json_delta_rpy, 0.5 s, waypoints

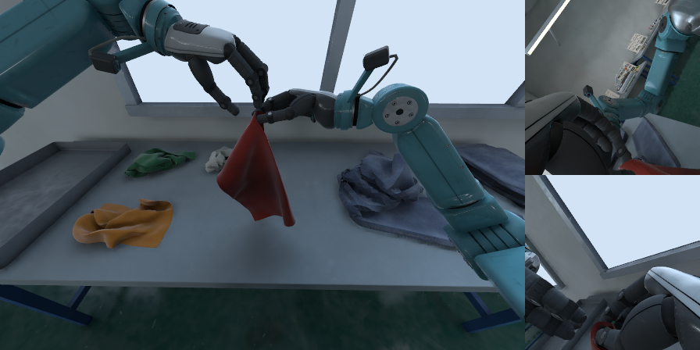R 527 3 335, -26 93 -26, 96 27 0, 0, tips 16 40 123, 22 54 125, 3 55 125. L 509 31 367, 9 -48 -88, 34 84 -42, 36, tips 15 -22 124, 21 -72 125, 4 -72 125. Base. Head 0 40. Camera 198 0 467, 77 0 -64, 0 -100 0

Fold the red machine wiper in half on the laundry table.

{"right": {"position": {"x": -1.7, "y": -4.5, "z": 10.7}, "rotation": {"roll": -8.0, "pitch": -2.3, "yaw": 3.8}, "thumb": {"thumb_x": 2.4, "thumb_y": 24.1, "thumb_z": -11.1}, "index": {"index_x": -2.0, "index_y": -15.1, "index_z": -6.9}, "middle": {"middle_x": 1.1, "middle_y": -10.2, "middle_z": -5.2}}, "left": {"position": {"x": 0.9, "y": 22.7, "z": 13.1}, "grip": 0.44, "thumb": {"thumb_x": -0.1, "thumb_y": 3.8, "thumb_z": 0.0}, "index": {"index_x": 0.0, "index_y": -3.3, "index_z": 0.0}, "middle": {"middle_x": 0.0, "middle_y": -2.5, "middle_z": 0.0}}, "base": {"forward": 0.1, "left": 0.0, "turn_left": 0.0}}
